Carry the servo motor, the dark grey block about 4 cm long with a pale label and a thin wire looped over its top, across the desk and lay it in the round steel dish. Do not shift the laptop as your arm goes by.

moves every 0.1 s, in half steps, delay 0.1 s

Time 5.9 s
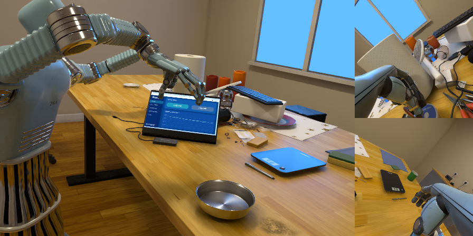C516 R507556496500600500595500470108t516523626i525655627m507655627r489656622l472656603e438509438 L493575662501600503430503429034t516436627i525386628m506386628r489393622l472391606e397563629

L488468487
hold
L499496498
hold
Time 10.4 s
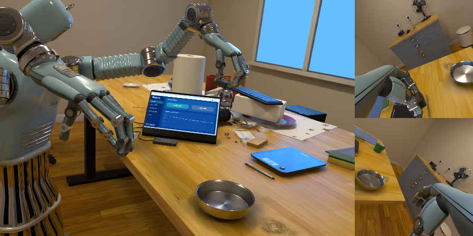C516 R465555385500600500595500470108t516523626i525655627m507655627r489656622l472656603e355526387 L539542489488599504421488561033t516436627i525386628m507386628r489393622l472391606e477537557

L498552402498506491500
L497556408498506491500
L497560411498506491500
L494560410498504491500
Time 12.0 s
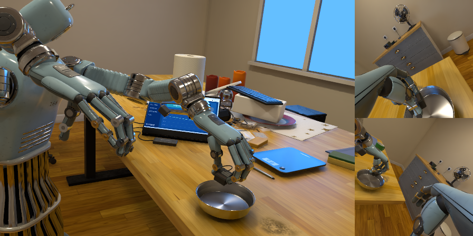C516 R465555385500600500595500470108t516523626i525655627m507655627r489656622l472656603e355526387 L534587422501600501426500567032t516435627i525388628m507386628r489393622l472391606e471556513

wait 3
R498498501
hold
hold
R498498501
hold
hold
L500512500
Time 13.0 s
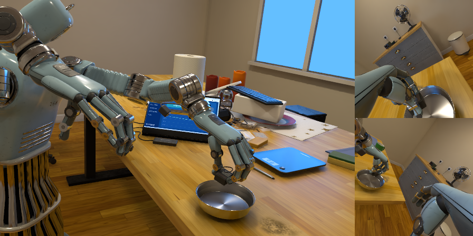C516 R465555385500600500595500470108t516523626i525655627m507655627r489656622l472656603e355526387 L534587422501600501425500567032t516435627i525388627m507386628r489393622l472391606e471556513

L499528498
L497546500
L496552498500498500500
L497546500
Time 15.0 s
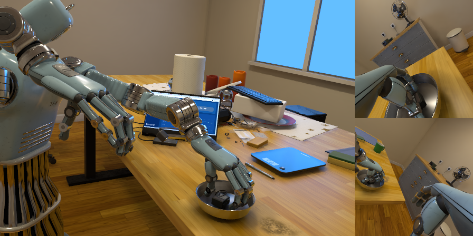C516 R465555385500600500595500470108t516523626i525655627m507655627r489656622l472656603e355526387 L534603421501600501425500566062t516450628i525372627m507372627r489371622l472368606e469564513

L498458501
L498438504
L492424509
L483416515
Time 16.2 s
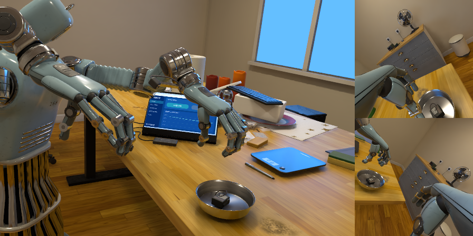C516 R465555385500600500595500470108t516523626i525655627m507655627r489656622l472656603e355526387 L527571428501600500425500566062t516450628i525372627m507372627r489371622l472368606e474551520

hold
hold
hold
hold
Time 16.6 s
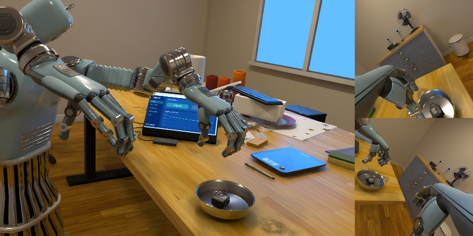C516 R465555385500600500595500470108t516523626i525655627m507655627r489656622l472656603e355526387 L527571428501600501425500566062t516450628i525372627m507372627r489371622l472368606e474551520

hold
hold
hold
hold
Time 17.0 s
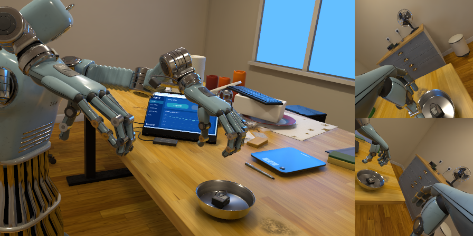C516 R465555385500600500595500470108t516523626i525655627m507655627r489656622l472656603e355526387 L527571428501600501425500566062t516450628i525372627m507372627r489371622l472368606e474551520

done
